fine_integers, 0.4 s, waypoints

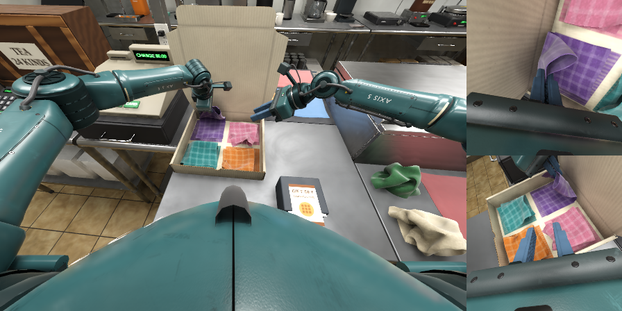R 537 -77 171, 28 73 -62, 94 -35 0, 30. L 663 99 101, 46 -3 -89, -89 6 -46, 3. Base. Head 0 52. Camera 105 0 497, 62 0 -79, 0 -100 0
53657,-7730,17052,-20186,-13998,-9753,2996,66285,9875,10105,-18933,20269,-4872,266,0,0,0,6,9078

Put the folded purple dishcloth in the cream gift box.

53642,-7729,17064,-20185,-13999,-9755,2996,63300,9978,7270,-18953,19719,-5266,0,-25,0,0,-23,9061
